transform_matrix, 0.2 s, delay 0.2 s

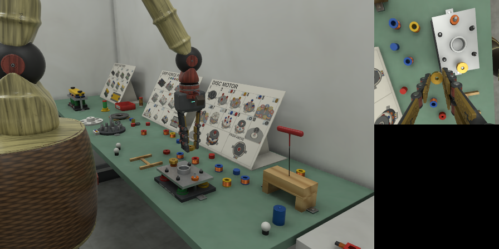R 506 -80 107, 1 1 -100, -100 1 -1, 27. Base. Camera 98 -934 449, 40 87 -28, 91 -42 -1
matrix: -0.011 -1.000 0.014 0.506 -1.000 0.011 0.005 -0.080 -0.005 -0.014 -1.000 0.107; gripper: 0.027
base: 0.000 0.000 0.000

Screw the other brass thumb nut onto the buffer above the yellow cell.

matrix: 0.287 -0.958 0.007 0.467 -0.958 -0.287 -0.006 -0.177 0.007 -0.005 -1.000 0.114; gripper: 0.000
